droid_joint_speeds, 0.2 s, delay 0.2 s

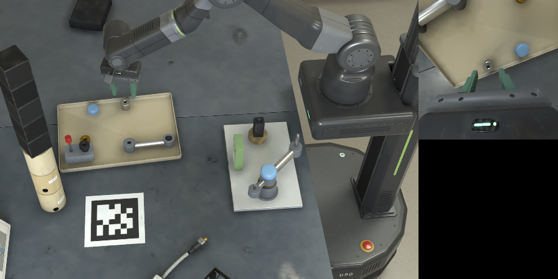R joints 1 64 56 0 59 -75, 710 -73 832, 0 1 -100, 96 -28 0, 48. Torso joints 472. Base. Camera 616 1306 2353, -7 -61 -79, -99 10 1

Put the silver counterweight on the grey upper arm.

[-0.02, 0.01, -0.01, -0.04, 0.01, 0.03, 0.56, 0.000, 0.000, 0.000, 0.00]
